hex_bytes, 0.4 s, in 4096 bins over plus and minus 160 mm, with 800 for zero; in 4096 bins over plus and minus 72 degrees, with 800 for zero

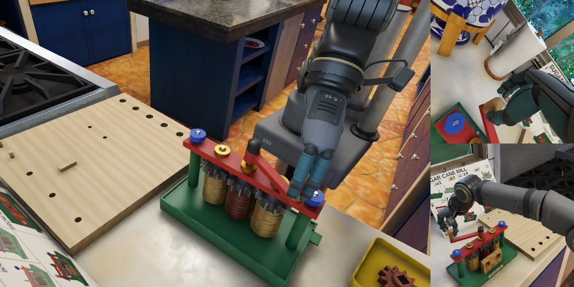R 147 253 270, 0 100 1, -42 1 -91, 36, tips 13 16 104, 18 64 105, 3 65 105. Base. Camera 471, 7 61 79, 99 -11 0

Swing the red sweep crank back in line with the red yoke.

8087EB80880080080094D8007DD80680080E7FC8007EC800800800800
